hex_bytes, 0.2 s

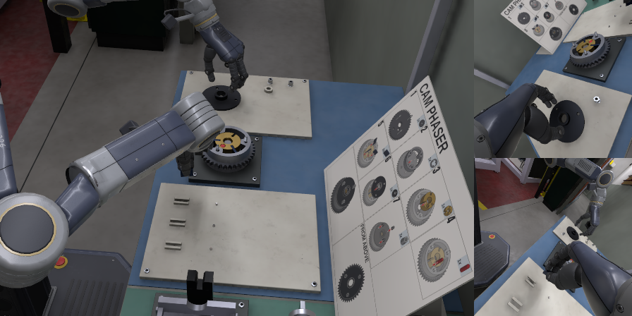R -65 717 728, 0 100 0, -11 0 99, 0, tips 15 40 125, 24 54 126, 6 55 125, -10 42 57, -22 42 51. L -1 750 1057, 0 100 0, -84 0 55, 47, tips 15 -16 124, 24 -78 125, 6 -78 125, -10 -40 66, -21 -39 60. Base. Camera 802, 3 69 73, 100 -4 0

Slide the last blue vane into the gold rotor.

6F092F72D7FD801575FFF800800800800800800800800800800800800800800800800800800800800800838800800800800800800800800800800800800800800800800800800
